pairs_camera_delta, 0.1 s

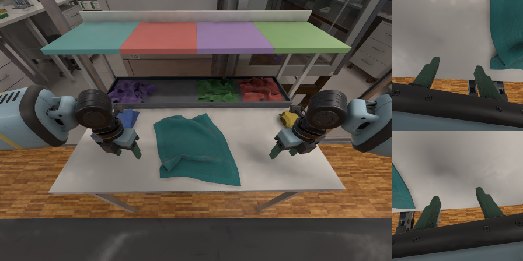R 304 80 490, 1 62 78, 99 -13 10, 65. L -237 80 491, -1 63 78, 98 14 -10, 65. Base. Head 0 52. Camera 1333, 0 -62 -78

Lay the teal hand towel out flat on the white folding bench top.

R: position x=-3 y=+1 z=+0 rotation rx=+0.0 ry=+0.2 rz=+0.2 | L: position x=+2 y=+1 z=+0 rotation rx=+0.0 ry=-0.1 rz=-0.2 | head pan=+0.0 tilt=-0.1
